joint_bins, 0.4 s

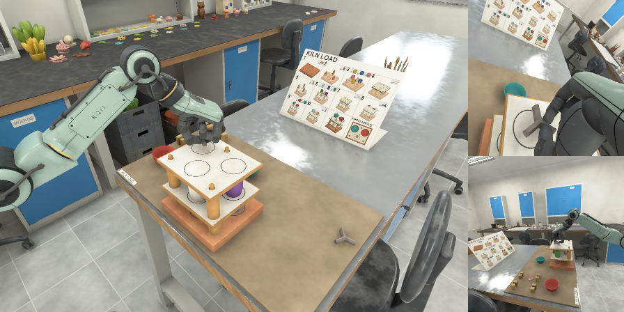R joints 6 3 121 -10 -88 14, 562 -71 212, 0 0 -100, 92 -40 0, 0, tips 22 42 128, 25 66 131, 8 53 78, -13 50 70. Torso joints 838. Base. Camera 214 -606 645, 52 61 -60, 77 -64 0

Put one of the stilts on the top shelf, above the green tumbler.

127 126 125 126 133 131 0 128 128 128 128 128 128 128 128 128 128 128 128 128 128 128 128
